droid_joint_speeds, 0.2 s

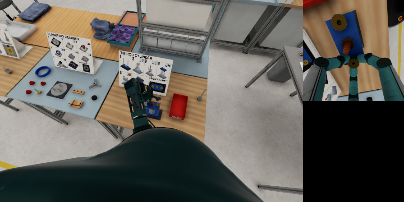R joints -27 22 78 -39 -90 -108, 504 141 958, 0 0 -100, -66 75 0, 19, tips 0 -18 151, 16 9 151, -15 9 151. Torso joints 842. Base. Camera 96 15 1720, 48 11 -87, 21 -98 0

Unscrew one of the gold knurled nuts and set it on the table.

[0.18, -0.37, 0.59, 0.81, 1.01, -2.02, 0.97, 0.000, 0.021, -0.010, -0.020, -0.015, -0.020, 0.021, -0.011, -0.020, 0.000, 0.000, 0.000, 0.00]
